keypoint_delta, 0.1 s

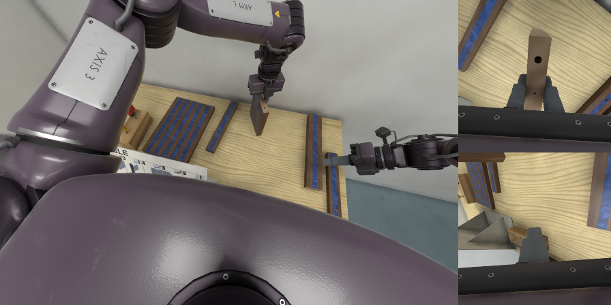R 328 479 191, -68 71 18, 68 71 -18, 0. L 123 462 434, 0 100 0, 98 0 19, 22. Base. Camera 670, 0 90 43, 100 0 0

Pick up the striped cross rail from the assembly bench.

R500477500 L500476500478499496520499504 B500500500
